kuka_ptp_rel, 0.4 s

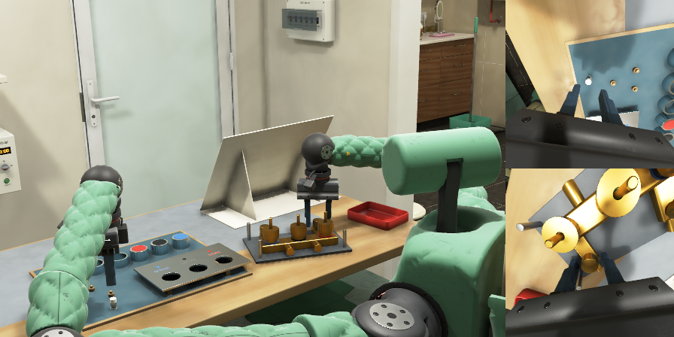R joints 102 72 -80 134 -73 102 -53, 519 -322 48, 0 1 -100, 89 45 0, 42. L joints 102 54 -82 109 102 -104 105, 709 270 88, 0 0 -100, 74 -68 0, 35. Torso joints 408. Camera -335 1214 737, 55 -79 -29, -83 -56 -3

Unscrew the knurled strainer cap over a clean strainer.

R: PTP_REL {A1 -0.04, A2 0.09, A3 -0.02, A4 0.04, A5 -0.09, A6 -0.14, A7 26.70}
